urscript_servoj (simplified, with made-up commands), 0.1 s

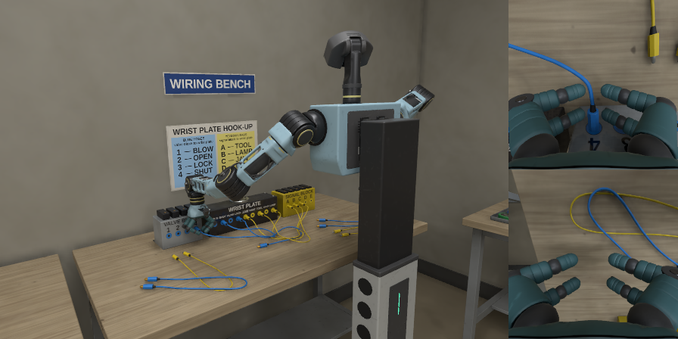R joints -5 112 -43 132 78 -44 -52, 242 -390 113, -8 0 -100, 0 100 0, 34, tips 19 -25 110, 19 25 109, -19 26 110, -19 -25 109. L joints 31 39 -28 65 47 -90 -88, 487 400 41, -9 0 -100, 3 100 0, 16, tips 19 16 109, 19 -17 109, -19 -18 108, -19 19 108. Torso joints 859. Base. Camera -766 962 574, 82 -55 -19, -56 -83 -3
right: servoj([-0.0838, 1.9590, -0.7489, 2.3086, 1.3631, -0.7606, -0.9029])
right: rq_move(177)
right: set_thumb([0.019, -0.025, 0.110])
right: set_index([0.019, 0.025, 0.109])
right: set_middle([-0.019, 0.026, 0.110])
right: set_ring([-0.019, -0.025, 0.109])
left: servoj([0.5374, 0.6843, -0.4856, 1.1379, 0.8117, -1.5633, -1.5416])
left: rq_move(217)
left: set_thumb([0.019, 0.016, 0.109])
left: set_index([0.019, -0.017, 0.109])
left: set_middle([-0.019, -0.018, 0.108])
left: set_ring([-0.019, 0.019, 0.108])
set_torso([0.859])
set_base([0.000, 0.000, 0.0000])

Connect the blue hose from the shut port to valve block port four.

right: servoj([-0.0844, 1.9566, -0.7465, 2.3069, 1.3640, -0.7633, -0.9038])
right: set_thumb([0.019, -0.026, 0.110])
right: set_index([0.019, 0.026, 0.110])
right: set_ring([-0.019, -0.026, 0.109])
left: servoj([0.5390, 0.6831, -0.4861, 1.1353, 0.8112, -1.5620, -1.5434])
left: rq_move(176)
left: set_thumb([0.019, 0.027, 0.110])
left: set_index([0.019, -0.027, 0.110])
left: set_middle([-0.019, -0.027, 0.110])
left: set_ring([-0.019, 0.026, 0.109])
set_base([0.000, 0.000, -0.0007])
